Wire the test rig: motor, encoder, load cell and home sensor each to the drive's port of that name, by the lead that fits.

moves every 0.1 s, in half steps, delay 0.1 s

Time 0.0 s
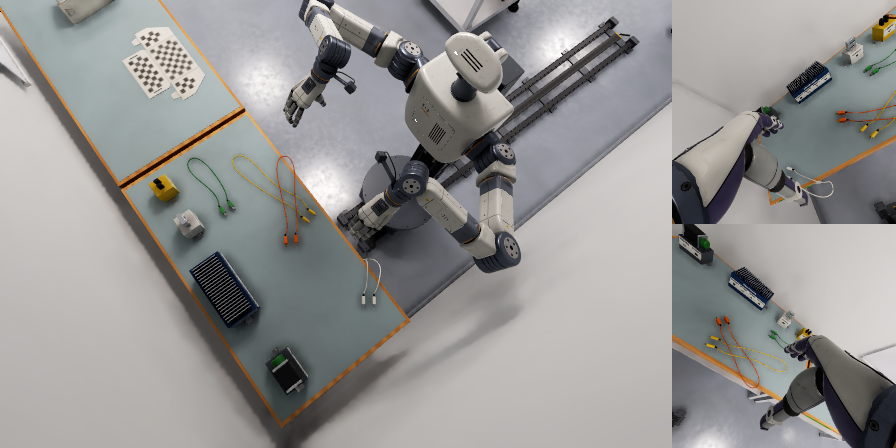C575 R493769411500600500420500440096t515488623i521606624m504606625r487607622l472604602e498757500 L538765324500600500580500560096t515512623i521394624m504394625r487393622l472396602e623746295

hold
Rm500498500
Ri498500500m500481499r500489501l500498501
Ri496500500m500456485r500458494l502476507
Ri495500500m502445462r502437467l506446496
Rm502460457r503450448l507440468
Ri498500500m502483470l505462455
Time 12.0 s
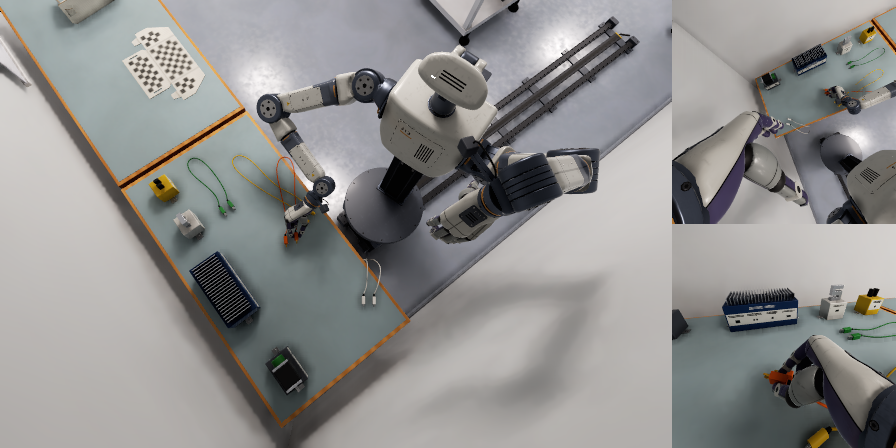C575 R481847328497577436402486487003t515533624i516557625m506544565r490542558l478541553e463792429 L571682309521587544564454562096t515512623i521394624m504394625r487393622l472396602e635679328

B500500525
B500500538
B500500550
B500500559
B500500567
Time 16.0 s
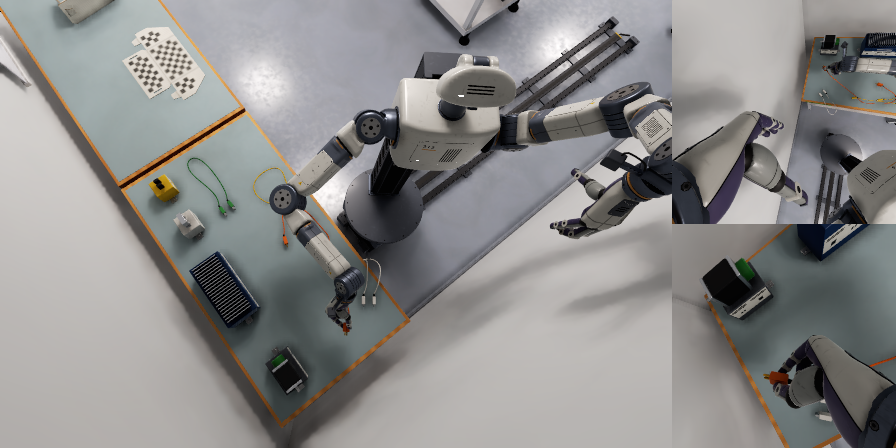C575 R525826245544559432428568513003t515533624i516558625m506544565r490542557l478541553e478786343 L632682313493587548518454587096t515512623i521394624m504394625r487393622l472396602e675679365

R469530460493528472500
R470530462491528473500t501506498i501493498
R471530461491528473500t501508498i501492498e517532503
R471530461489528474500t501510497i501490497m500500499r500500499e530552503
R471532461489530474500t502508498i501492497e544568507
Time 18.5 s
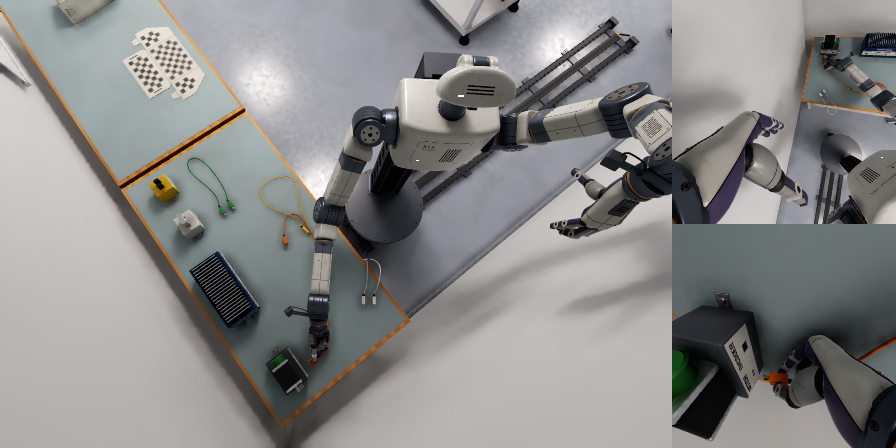C575 R500852217501508400499600508003t514533624i517557626m506545564r490542557l478542552e511820343 L632682313493587548518454587096t515512623i521394624m504394625r487393622l472396602e675679365

hold
hold
hold
hold
hold
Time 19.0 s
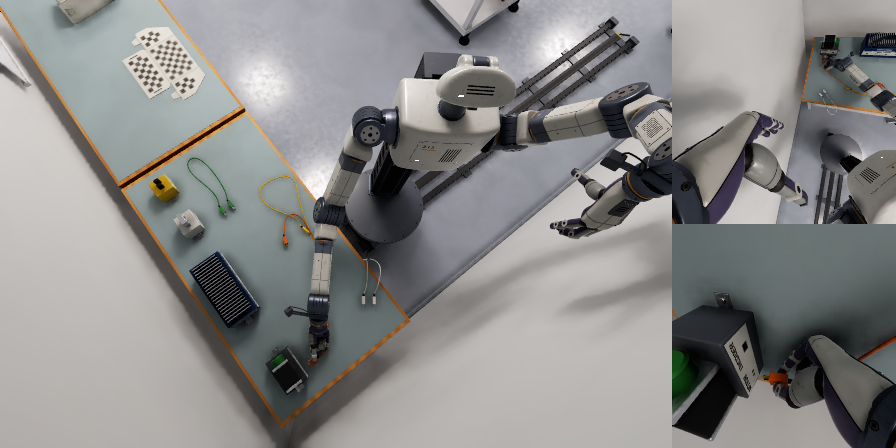C575 R500852217501508400499600508003t514533624i517557626m506545564r490542557l478542552e511820343 L632682313493587548518454587096t515512623i521394624m504394625r487393622l472396602e675679365

hold
hold
hold
hold
hold
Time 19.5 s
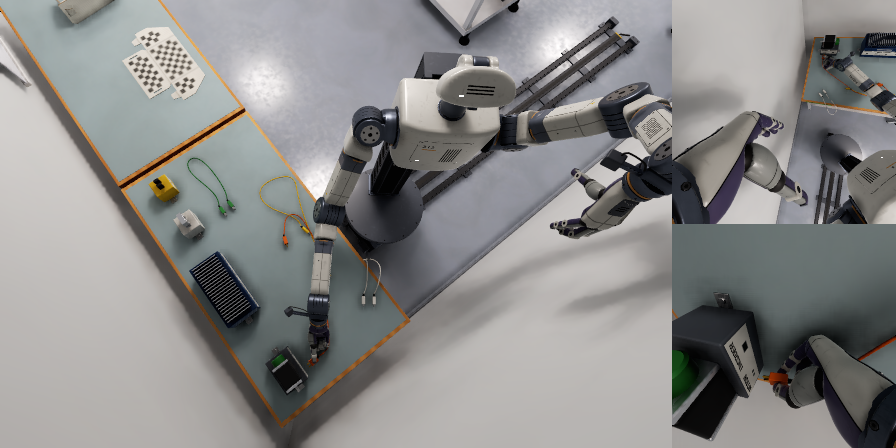C575 R500852217501508400499600508003t514533624i517557626m506545564r490542557l478542552e511820343 L632682313493587548518454587096t515512623i521394624m504394625r487393622l472396602e675679365

hold
hold
hold
hold
hold
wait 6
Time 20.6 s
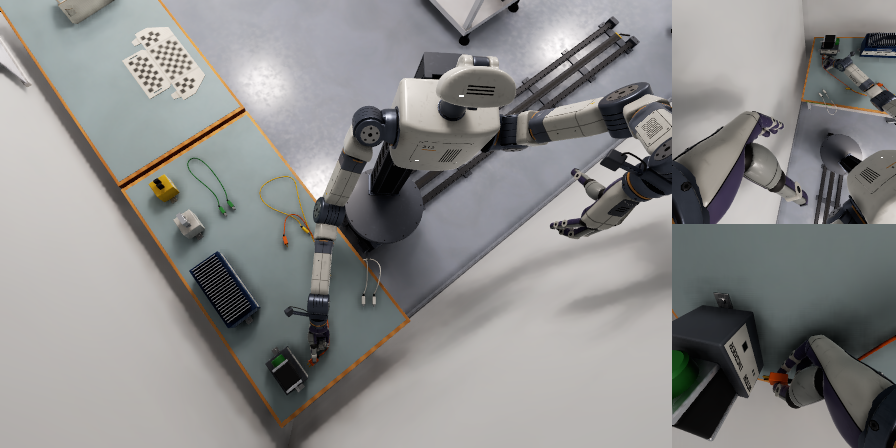C575 R500852217501508400499600508003t514533624i517557626m506545564r490542557l478542552e511820343 L632682313493587548518454587096t515512623i521394624m504394625r487393622l472396602e675679365

hold
hold
hold
hold
hold
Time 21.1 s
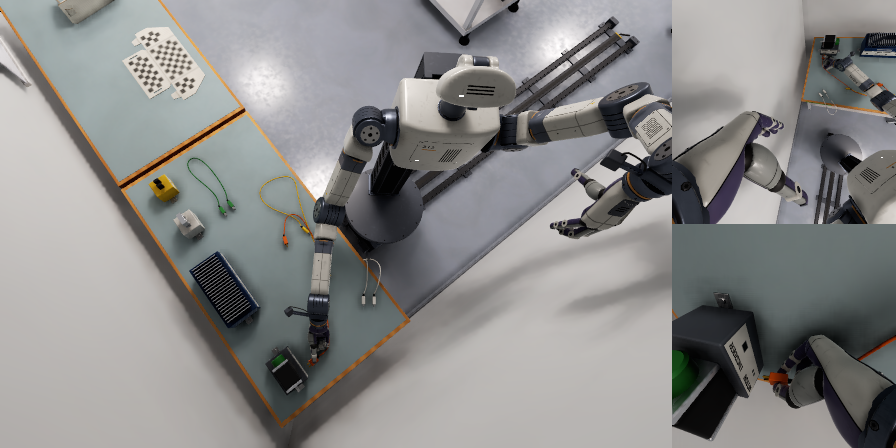C575 R500852217501508400499600508003t514533624i517557626m506545564r490542557l478542552e511820343 L632682313493587548518454587096t515512623i521394624m504394625r487393622l472396602e675679365

hold
hold
hold
hold
hold
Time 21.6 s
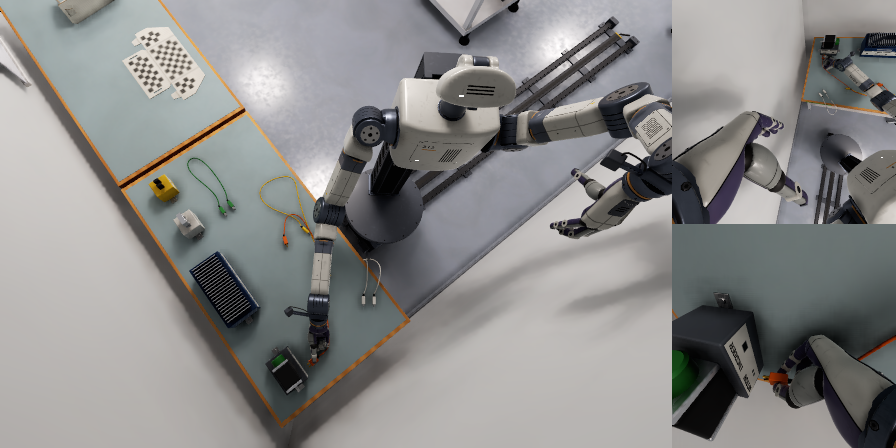C575 R500852217501508400499600508003t514533624i517557626m506545564r490542557l478542552e511820343 L632682313493587548518454587096t515512623i521394624m504394625r487393622l472396602e675679365

hold
hold
hold
hold
hold
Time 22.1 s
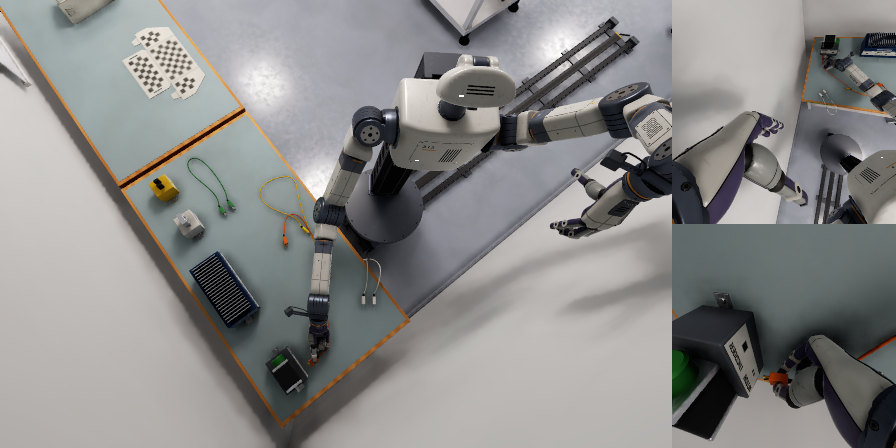C575 R500852217501508400499600508003t514533624i517557626m506545564r490542557l478542552e511820343 L632682313493587548518454587096t515512623i521394624m504394625r487393622l472396602e675679365

hold
R492500493502506486500e512494489
R483500488503512474500e520488477
R484498486503508479500e519486475
R488502490e512490483
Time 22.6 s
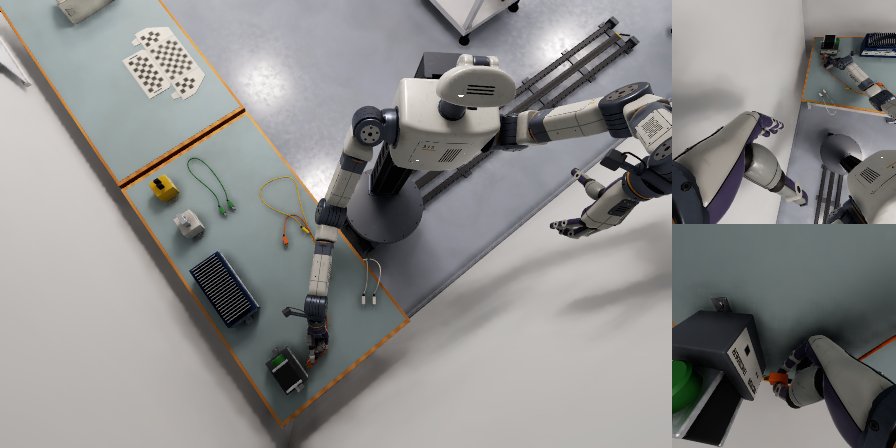C575 R498852216497509400509599509003t514533624i517557626m506545564r490542557l478542552e513818341 L632681313493587548518454587096t515512623i521394624m504394625r487393622l472396602e675679365

R489500492e510494488
R492500493e508494489
R492496493e508492489
R493498495500502500500e506492490
Rt502509498i501490497e505496493
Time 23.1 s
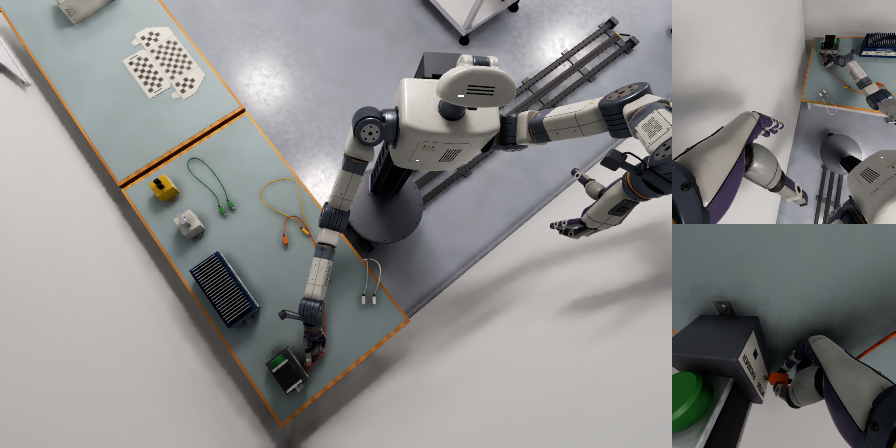C575 R495852214497510401513599509003t514533624i517557626m506545564r490542557l478542552e516816337 L632681313493587548518454587096t515512623i521394624m504394625r487393622l472396602e675679365

Rt502510498i501489497
Rt502512497i501487496m500500499r500501499
Rt502513496i502486495l500500499
R496498497500500500500t503515495i503484494
Ri503483494m500500499
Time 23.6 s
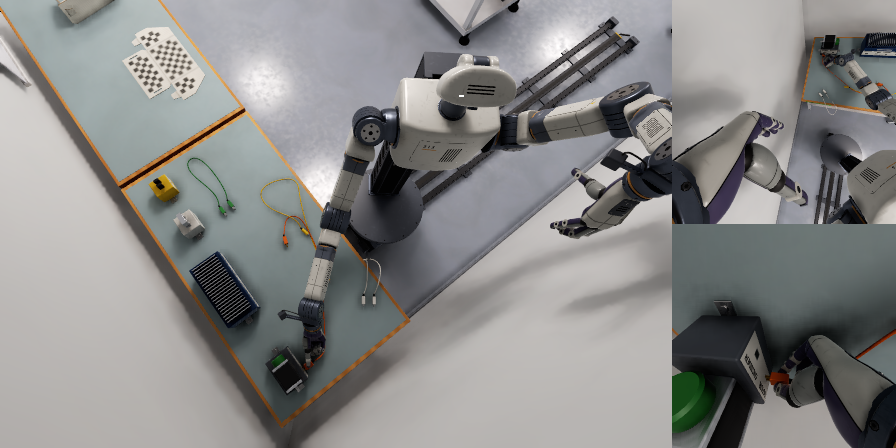C575 R495852214496510401513599509002t513534624i516558626m506545564r490543557l478542552e517816337 L633681313493587548518454587096t515512623i521394624m504394625r487393622l472396602e675679365

hold
Rt504522492i504476490
R495500498t504526489i505472486
Rt505527489i505471486e509500496
R494498496
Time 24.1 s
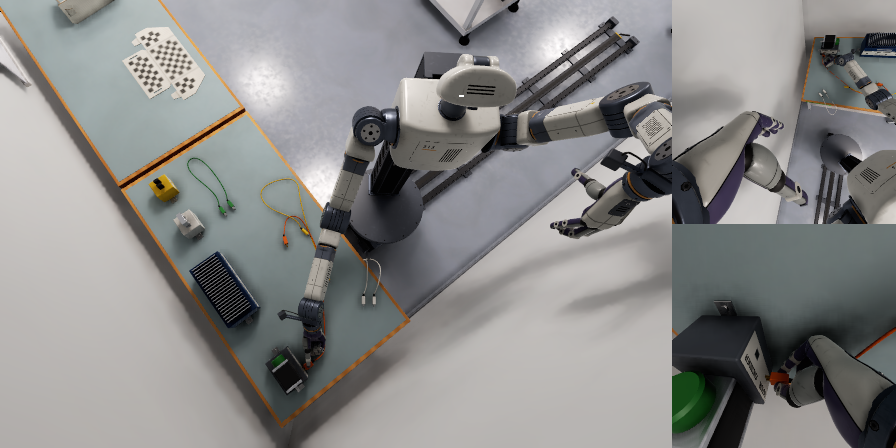C575 R495852214497510401513599510001t513535624i517557626m507545563r490543556l478542551e517816337 L633682313493587548518454587096t515512623i521394624m504394625r487393622l472396602e675679365

R493496495
R490496494
R487496493
R489496492500500500500
R489494492
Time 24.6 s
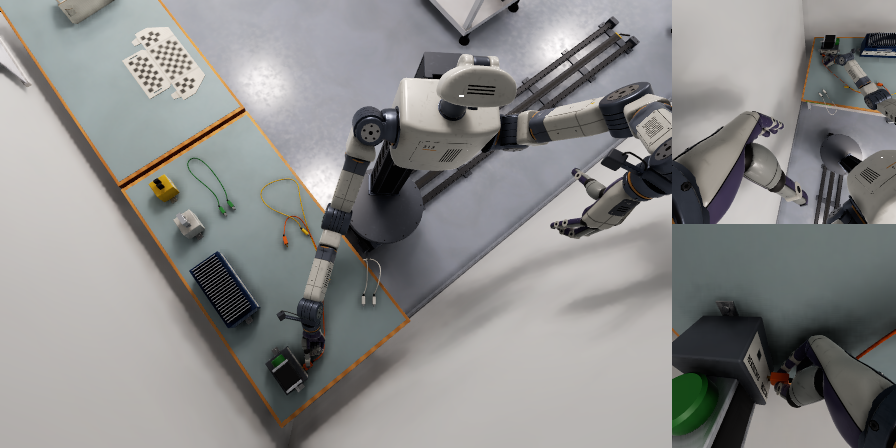C575 R494852213497510401513599510001t512535624i516557626m507545563r490543556l478542551e518815336 L633682313493587548518454587096t515512623i521394624m504394625r487393622l472396602e675679365

R490494494500502500500
hold
hold
hold
hold
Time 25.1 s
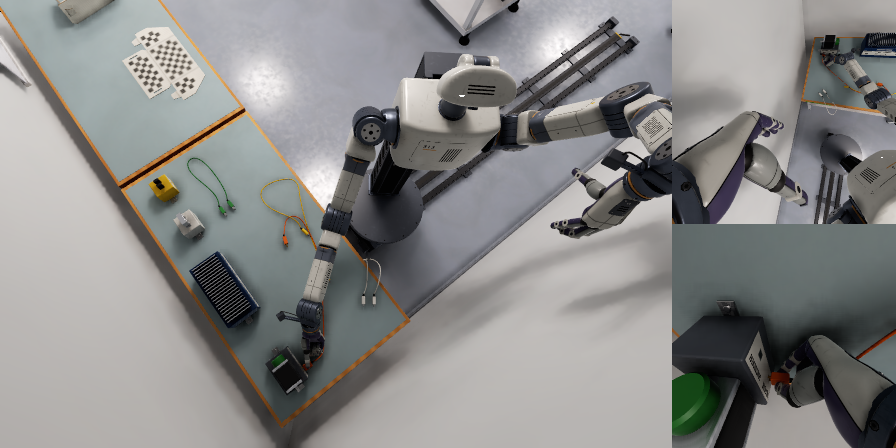C575 R494852213497511401514598510001t512535624i516557626m507545563r490543556l478542551e518815335 L633682313493587548518454587096t515512623i521394624m504394625r487393622l472396602e675679365

hold
hold
R489496496
Rt507532485i507465481
R486494494500500500500t507533484i507464480
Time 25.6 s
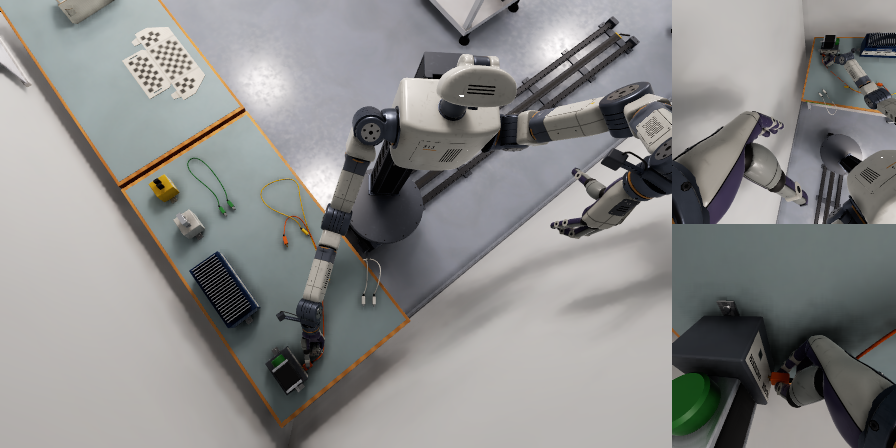C575 R494852213497511401514598510001t512535624i516557626m507545563r490543556l478542551e518815335 L633682313493587548518454587096t515512623i521394624m504394625r487393622l472396602e675679365

R485494492t507534484
R484492490499502498500
R483490488
R482490487500502500500
R480490488
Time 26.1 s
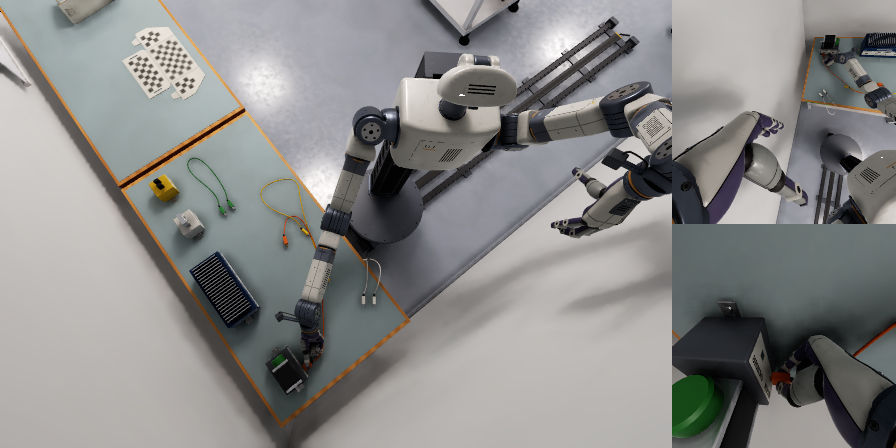C575 R493852213497512401515598511000t510537623i516558626m507545563r490543556l478542551e517814334 L633681313493587548518454587096t515512623i521394624m504394625r487393622l472396602e675679365

R480490488
R482492487
R486492489
hold
R486492489498502501500
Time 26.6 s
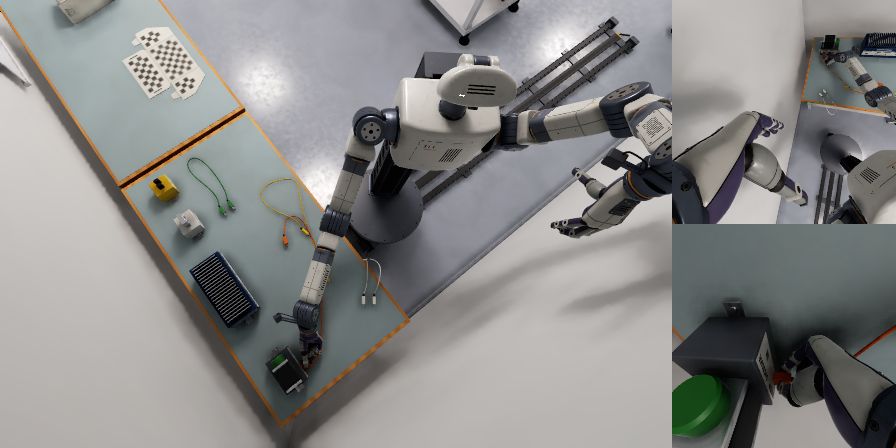C575 R492851212497513401516598512000t510538623i516559627m507545563r490543556l478542551e516812333 L633681313493587548518454587096t515512623i521394624m504394625r487393622l472396602e675679365

hold
hold
R493496495496502502500t509527488i507466483
R500498500496502504500t508523491i506470487
R504502504494502505500t507521492i505473488
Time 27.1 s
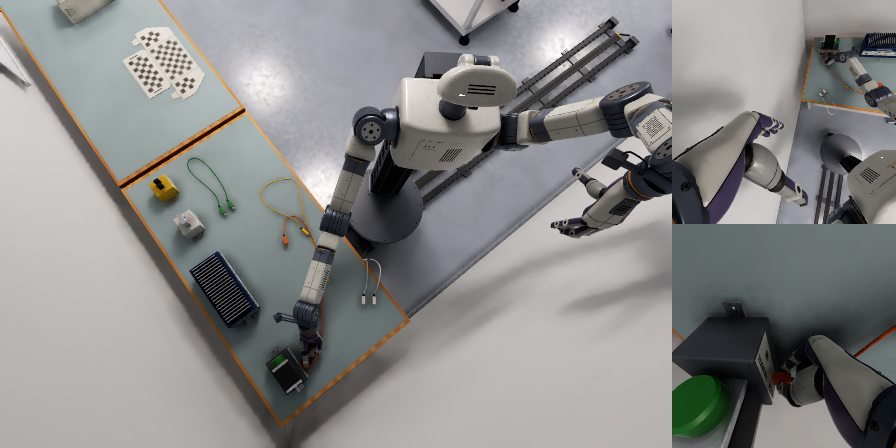C575 R492852212497512401516598511000t510537623i516559627m507545563r490543556l478542551e516812333 L633682313493587548518454587096t515512623i521394624m504394625r487393622l472396602e675679365

R506504508496500504500t507519494i505475490
R508504507t506519494i504476491
R508502507t505518494i504478492
hold
hold
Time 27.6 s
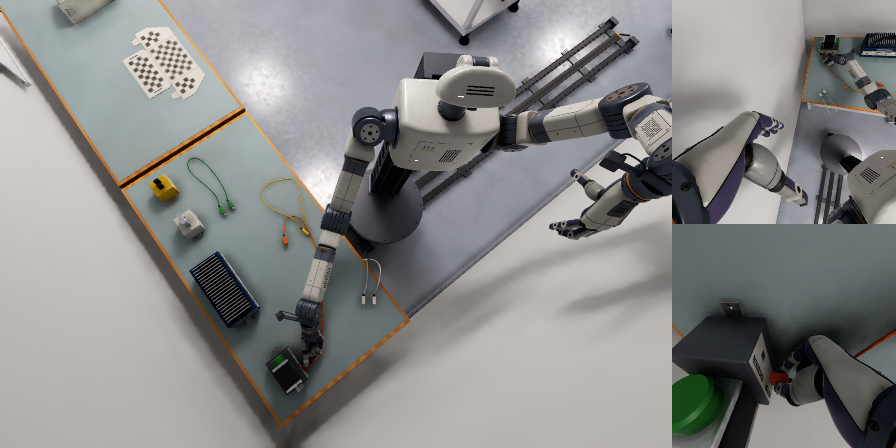C575 R493852213496509401513599509001t513535625i518557627m507545563r490543556l478542551e518815336 L632682312493587548518454587096t515512623i521394624m504394625r487393622l472396602e675679365

Rt503518494i502479492
Ri502480492
hold
hold
hold
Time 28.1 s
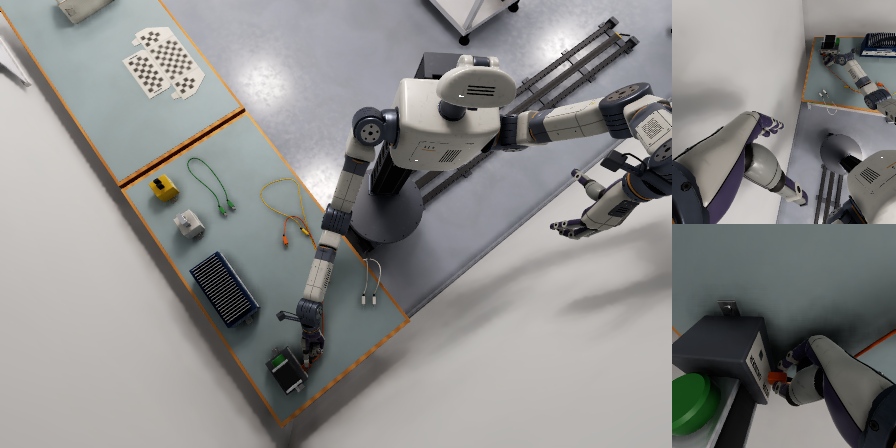C575 R494852213497510401513599509001t515534625i523557627m507545563r490543556l478542551e518815336 L633682312493587548518454587096t515512623i521394624m504394625r487393622l472396602e675679365

R498500505t501515495i496482493m500500501l500500501
R497500504t500506498i495491496m500499505r500498503l501499503
R500500504t500497499i496503498m500499509r500498507l501498507
R504500509t501494500i498509499m500501507r500498508l500498505
R511500521t502494500i498510499m500498505l500499503
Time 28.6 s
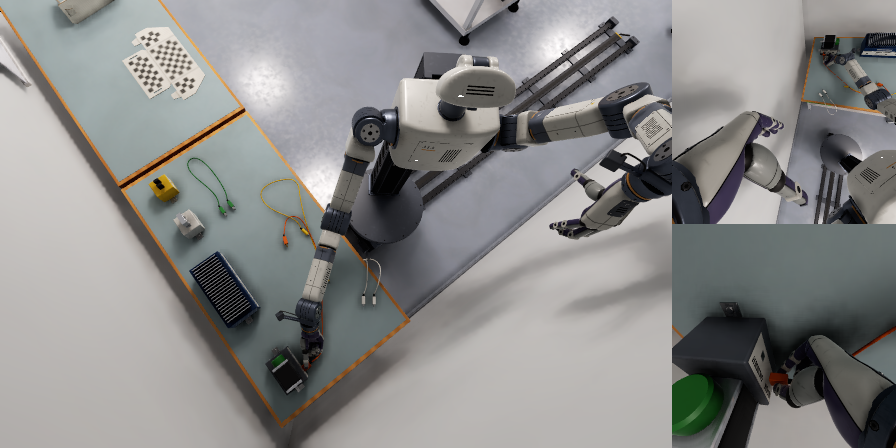C575 R493852213497510401513599509004t514532624i516559626m507544570r490541561l479540556e518815336 L632682312493587548518454587096t515512623i521394624m504394625r487393622l472396602e675679365

R515496535501498502500m500499504r500499503l500500503
R518488540509492509500i500503500
R517478538519486515500i500499500r500500501e509518518
R513468531523484520500i500499500e512504501
R514462524523482520500e503494492
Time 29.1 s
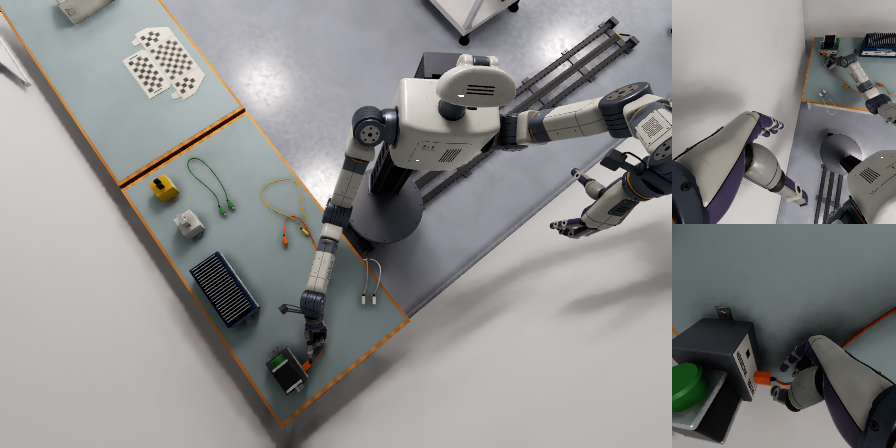C575 R497849222502518402505598518013t515527625i515567625m507543574r490540566l478539559e519822342 L632681313493587548518454587096t515512623i521394624m504394625r487393622l472396602e675679365

R518460518524480521500t500501500
R520460517524480521500
R520460517524480521500
R520458517523482524500
R522458516523482524500
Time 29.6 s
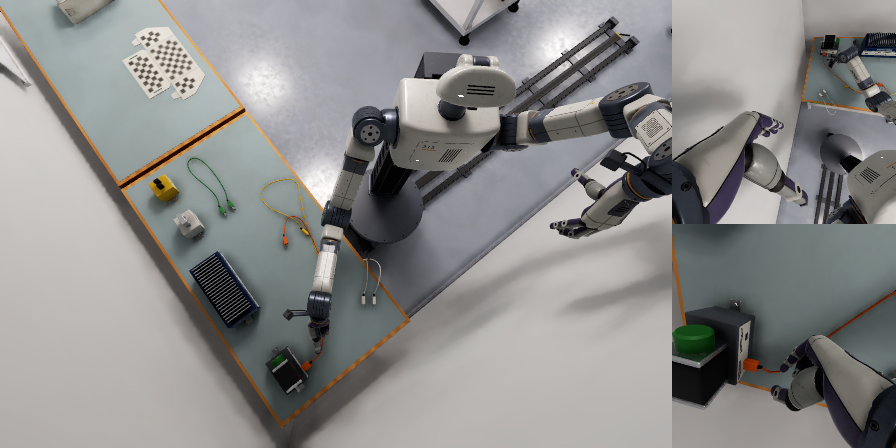C575 R502840228513540409482591537012t515528624i515566625m507543574r490540566l478539560e518819340 L632682313493587548518454587096t515512623i521394624m504394625r487393622l472396602e675679365

R523460515523480524500
R523460515522480525500
R522464513519482524500
R513478509512490514500
R505492502505496506500
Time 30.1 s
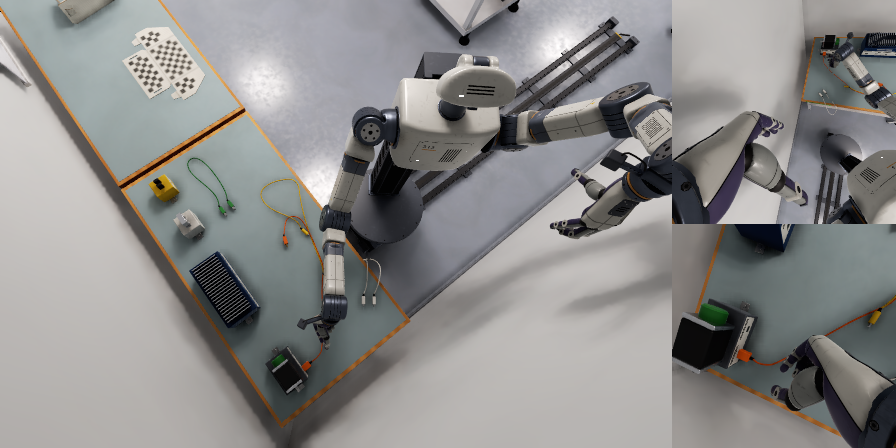C575 R508830232516559421456576548012t515528624i515566625m507543574r490540566l478539560e516814335 L632682313493587548518454587096t515512623i521394624m504394625r487393622l472396602e675679365

R500500500
hold
hold
B498503494
B491512480
B482522464
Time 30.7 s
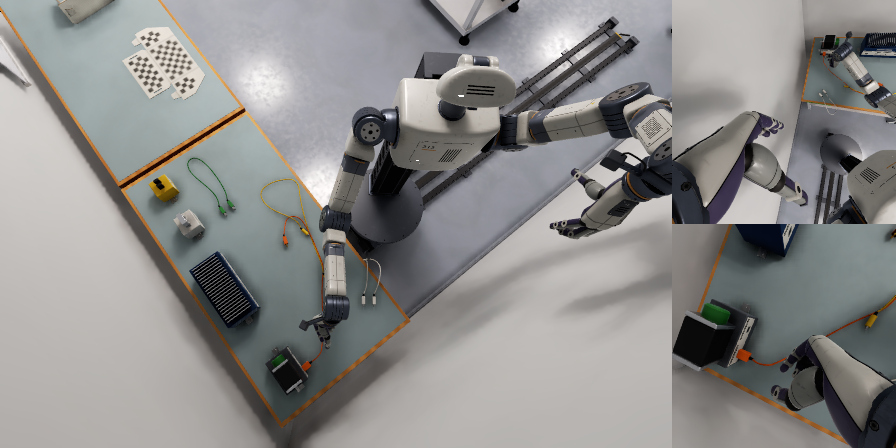C575 R508830233515560422456575549012t515528624i515566625m507543574r490540566l478539560e516813334 L632682312493587548518454587096t515512623i521394624m504394625r487393622l472396602e675679364

B477527454
B477525456
B482518468
B493508486
hold
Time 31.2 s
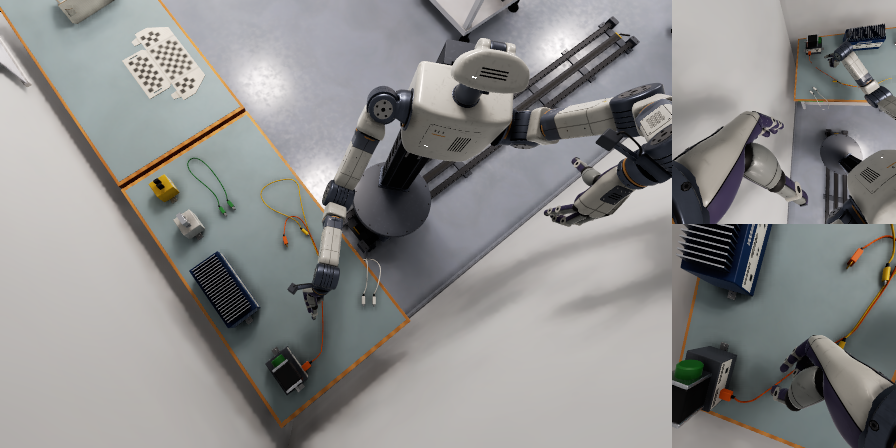C575 R497829259504560420463575554012t515528624i515566625m507543574r490540566l478539560e519813356 L632681320500588548531454583096t515512623i521394624m504394625r487393622l472396602e680679364

hold
hold
hold
hold
hold
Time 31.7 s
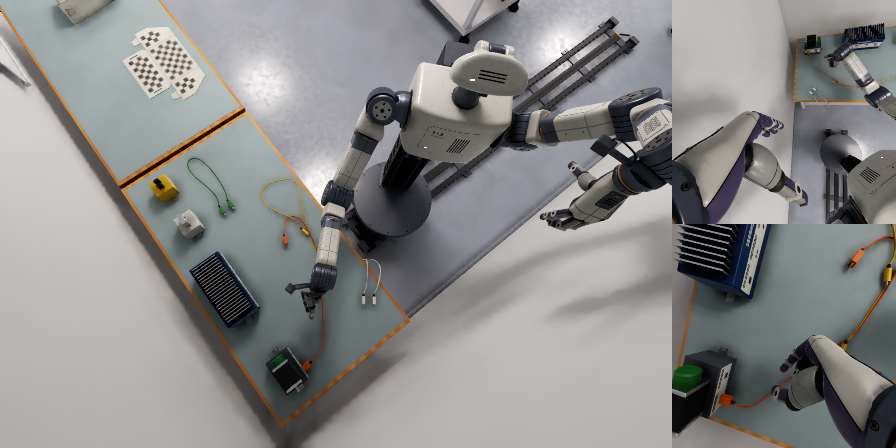C575 R495831257504560420463575555012t515528624i515566625m507543574r490540566l478539560e519813356 L630682318501587549531453583096t515512623i521394624m504394625r487393622l472396602e680679363

hold
hold
hold
R498498505501498502500t500499500
R490500530504488509500
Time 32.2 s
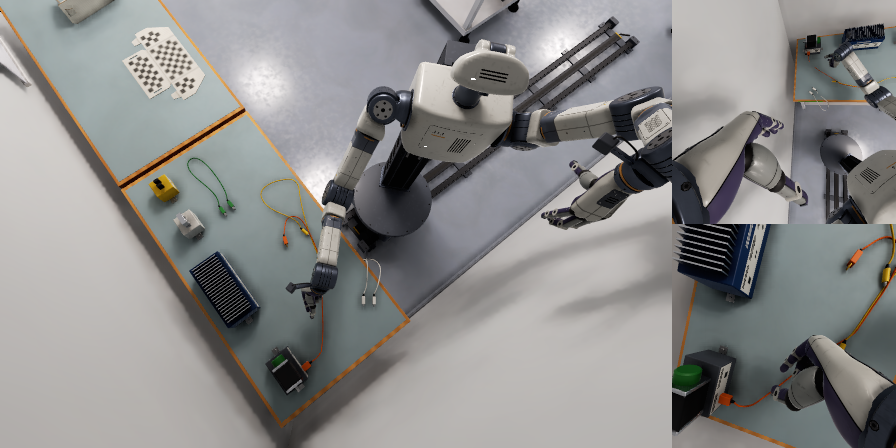C575 R496830258504560420463575555012t515528624i515566625m507543574r490540566l478539560e519813357 L630682318500587549531454583096t515512623i521394624m504394625r487393622l472396602e680679363

R481504552510476515500
R474508564513470521500
R472508564513468521500
R472508565512468523500
R475506566510470524500
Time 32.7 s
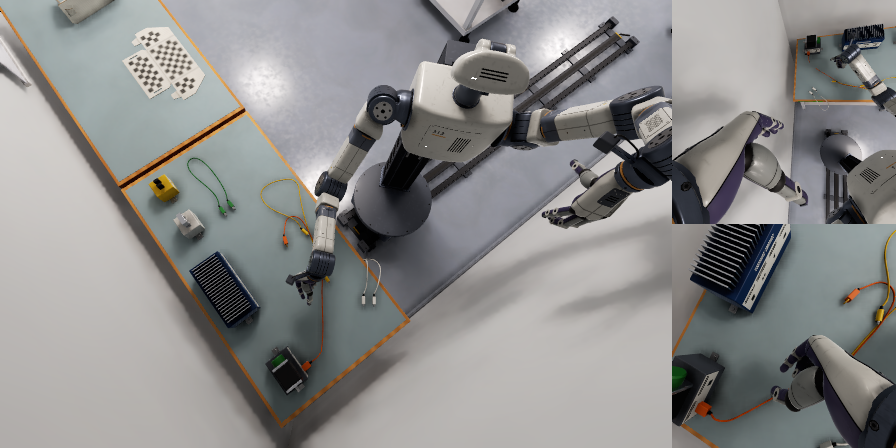C575 R491832270510567427443564551013t515527624i515566625m507543574r490540566l478539560e512817367 L630682318500587549531454583096t515512623i521394624m504394625r487393622l472396602e680679363

R475508566508470525500e452510573
R475510566507470523500e449504577
R473510567507470523500
R472512565505470524500
R473512567504470525500
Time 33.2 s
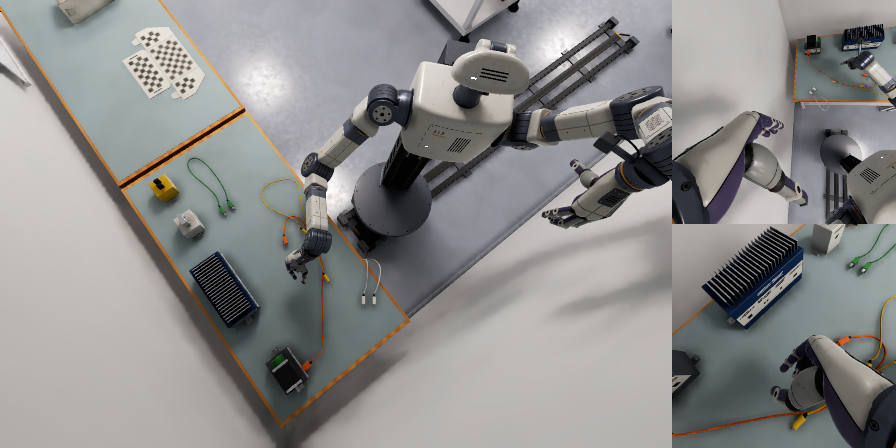C575 R485834288513575435419546536013t515527624i515566625m507543574r490540566l478539560e500819386 L631682318500587549531454583096t515512623i521394624m504394625r487393622l472396602e680679363

R475514566502470526500
R475514566501470524500
R476516568499470525500
R474518569497470526500e464462610
R474518569497470526500
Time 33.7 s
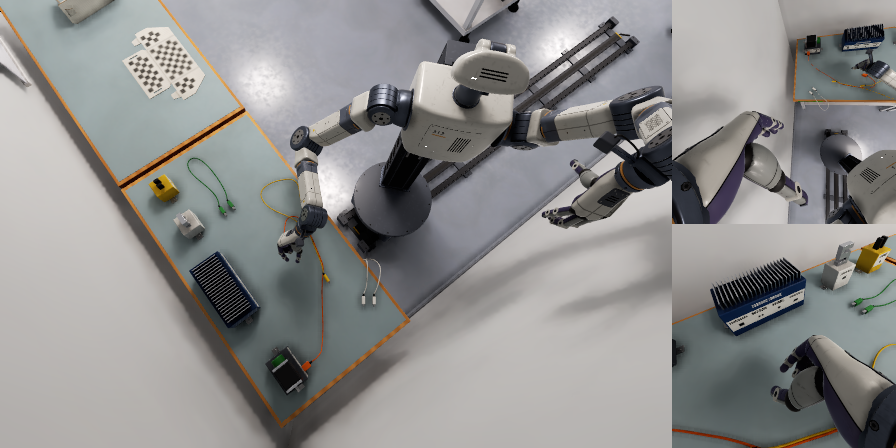C575 R478838306513579440404524512013t515527624i515566625m507543574r490540566l478539560e490816412 L631682318500587549531454583096t515512623i521394624m504394625r487393622l472396602e680679363

R474520569495470525500
R476520568495470525500
R476520568493472526500
R476520568490472525500
R476522568491472522500e524466593
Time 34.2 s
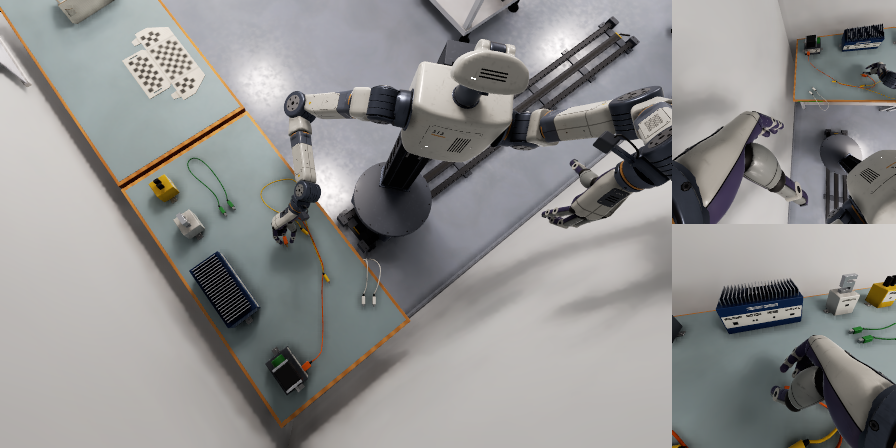C575 R471843323510579440401501485013t515527624i515566625m507543574r490540566l478539560e486804439 L631682318500587549531454583096t515512623i521394624m504394625r487393622l472396602e680679363

R478520563492476520500e528472578
R486512538493486513500e521486546
hold
hold
hold
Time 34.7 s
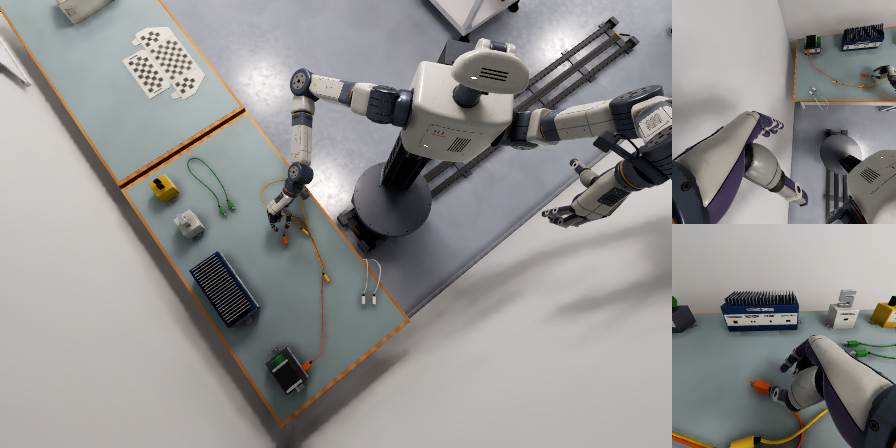C575 R467846336509577437406486469013t515527624i515566625m507543574r490540566l478539560e491799455 L631681319500587549531454583096t515512623i521394624m504394625r487393622l472396602e680679363

hold
R508514476
R515530454
R515540454
R509544469t499505500i500495500
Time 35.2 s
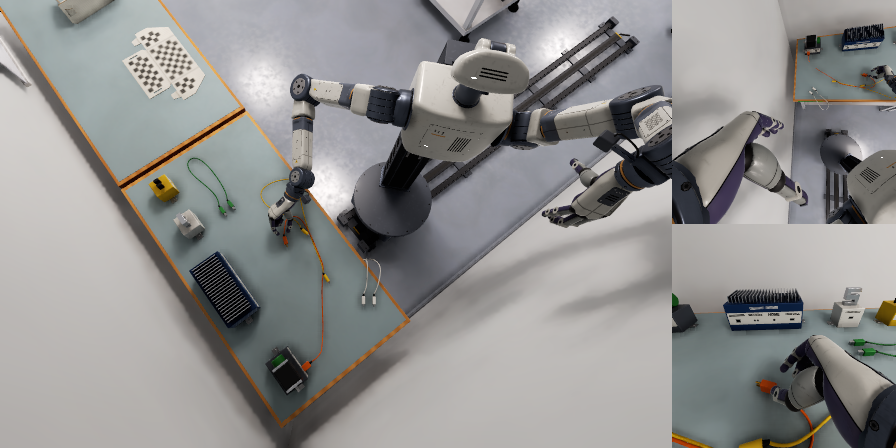C575 R469849331509577436406486469013t515527624i515566625m507543574r490540566l478539560e491803451 L631681319500587548531454583096t515512623i521394624m504394625r487393622l472396602e680679363

R504540485
R503530496t500505500i501495500
R501516502t500505500i500495500
Rt500505500i500495500e496496497
Rt499505500i500497500
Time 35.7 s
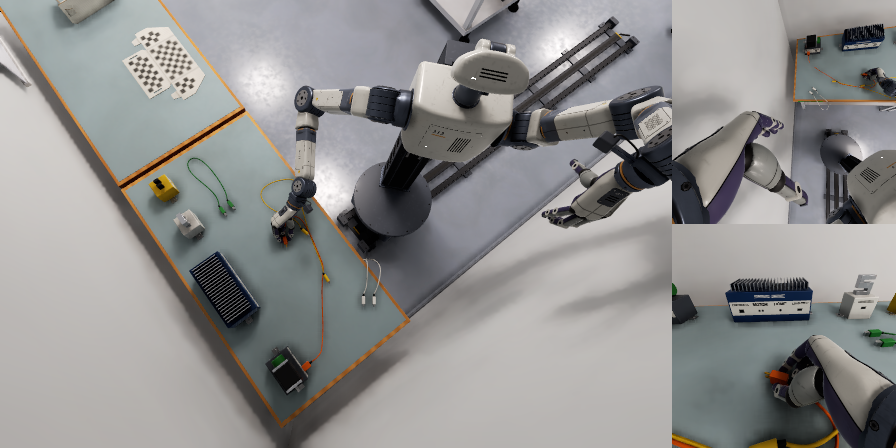C575 R470858327509577436406486469004t515533625i516561626m507543574r490540566l478539560e494810446 L631681318500587549531454583096t515512623i521394624m504394625r487393622l472396602e680679363

Rt500503499i501496499
R500496500502500499500t500508497i502490497m500500497r500500498l501500498
R499486498t500513495i502485494r500500497
R497466499t501512496i502488495m500500497l501500497
R500452500t501508498i501493498m500500497r500500497
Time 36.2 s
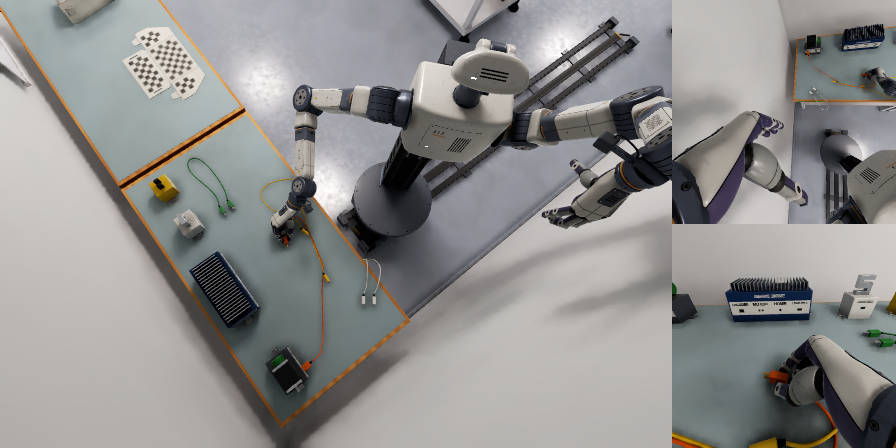C575 R470857327510577437406487469002t515534624i516558626m507543572r490540564l479539558e492808446 L630682318500587549531454583096t515512623i521394624m504394625r487393622l472396602e680679363

R500464500t501506498i501495499m500500497r500500497l500500498
Rm500500497r500500497l500500498
Ri501494498m500500497r500500497l500500498
Rm500500497r500501498l500501498
hold
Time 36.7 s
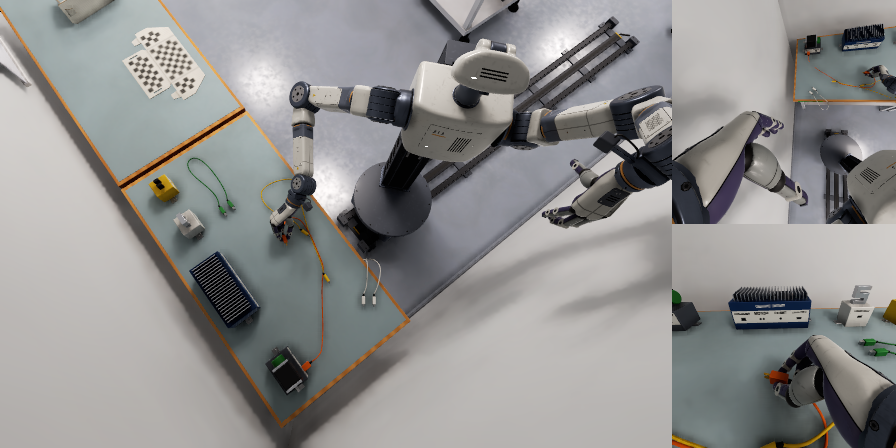C575 R470850327510577437406486469002t515534624i516559626m507544568r490540560l479540555e490805447 L631682318500587549531454583096t515512623i521394624m504394625r487393622l472396602e680679363

R498494496502506495500
R494484487506514481500t502507498m500501499r499501499
R489476479509520473500
R487476475509524469500
R486480476507524470500r500501499l500501499e473488455
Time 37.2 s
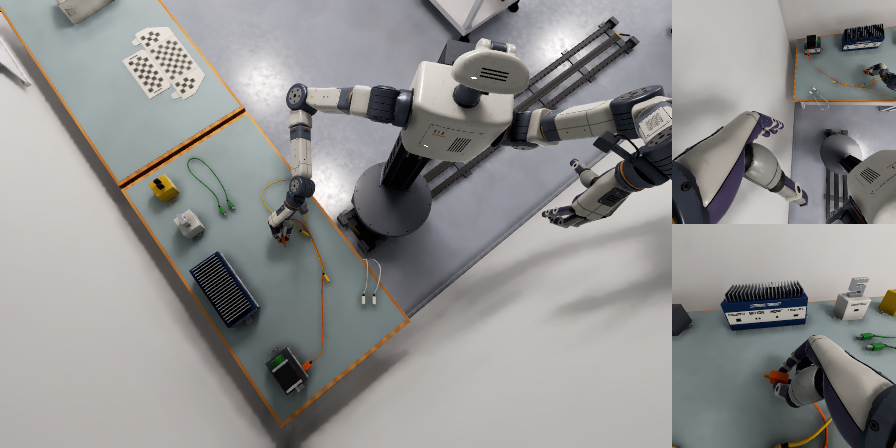C575 R469847324513578439403498477003t516534624i516559625m507544565r490541558l479541553e486803442 L631681318500587549531454583096t515512623i521394624m504394625r487393622l472396602e680679363

R486482476506524468500
R483484475504524469500
R484490472504524467500
R483494471502524468500
R483496471500524469500
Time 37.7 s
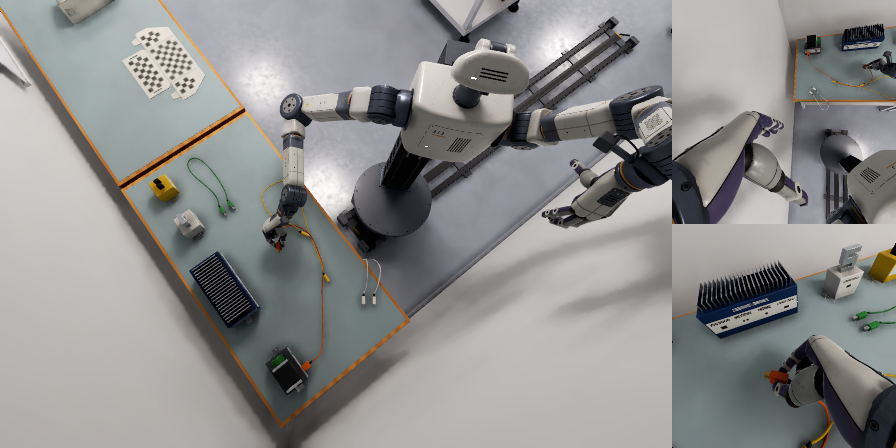C575 R465843318522576438404527499003t516534624i516559625m507545565r490542558l478542552e482803431 L631681318500587548531454583096t515512623i521394624m504394625r487393622l472396602e680679363

R483500471498524470500
R483502471497524468500
R484504472495524469500
R485506474494524470500e507514465
R484506472494524470500
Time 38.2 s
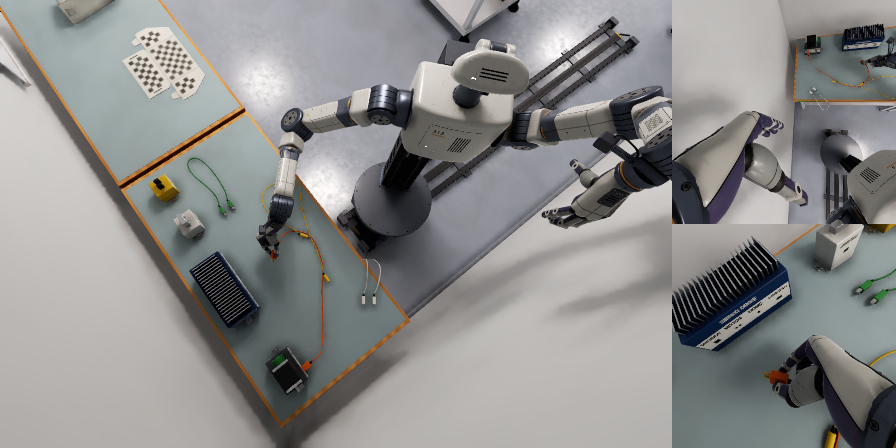C575 R461843310528567431418554518003t516534624i516559625m507545565r490542558l478542552e483808419 L631682318500587549531454583096t515512623i521394624m504394625r487393622l472396602e680679363

R484508472491524469500
R484508472489524470500
R483508475487524471500
R483508475488526472500
R483512475488526472500
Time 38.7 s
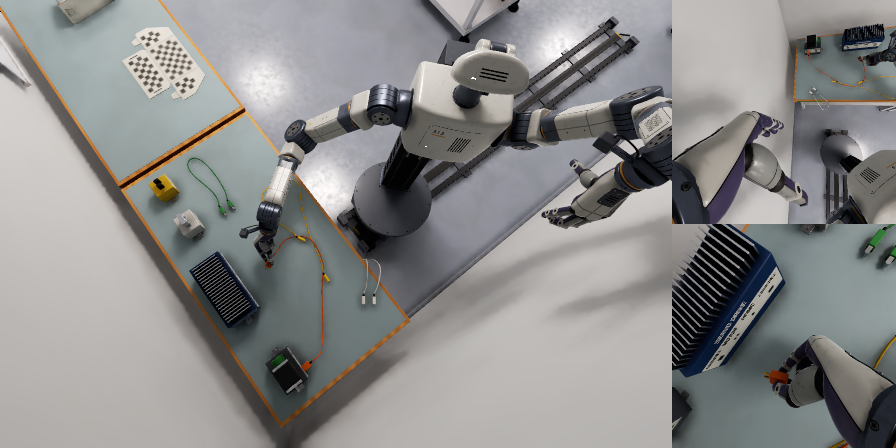C575 R457844302529552420441576528003t516534624i516559625m507545565r490542558l478542552e486812411 L630682318500587549531454583096t515512623i521394624m504394625r487393622l472396602e680679363

R483512475486524471500
R482512478482524473500
R482514478483526475500
R480516479481526476500
R481518480481526476500
